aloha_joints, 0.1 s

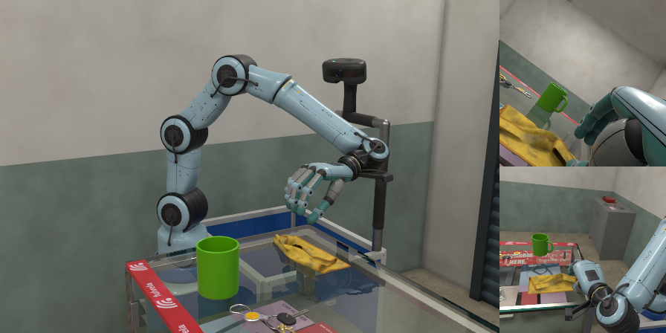R joints -127 3 31 88 -63 105 129, 138 515 968, 63 10 -77, 76 12 64, 31, tips 18 32 148, 25 80 149, 5 80 149, -15 81 145, -33 83 130. Camera 804 1464 1370, -46 -85 -25, -88 48 0
[-2.216, 0.061, 0.538, 1.534, -1.097, 1.837, 2.252, 0.27, 0.018, 0.032, 0.148, 0.025, 0.080, 0.149, 0.005, 0.080, 0.149, -0.015, 0.081, 0.145, -0.033, 0.083, 0.130]

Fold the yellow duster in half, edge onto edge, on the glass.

[-2.182, 0.055, 0.492, 1.478, -1.015, 1.723, 2.142, 0.40, 0.018, 0.025, 0.148, 0.025, 0.087, 0.149, 0.005, 0.087, 0.149, -0.015, 0.088, 0.145, -0.033, 0.090, 0.130]
